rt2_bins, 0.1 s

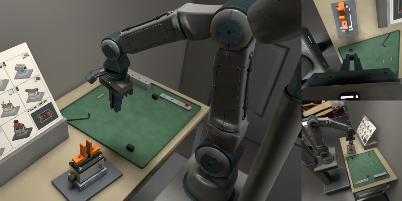R 420 33 249, 1 -1 -100, 98 -20 1, 12. Base. Camera -101 662 922, 41 -67 -62, -81 -58 8

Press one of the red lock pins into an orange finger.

0 129 151 128 128 127 129 254 128 128 128
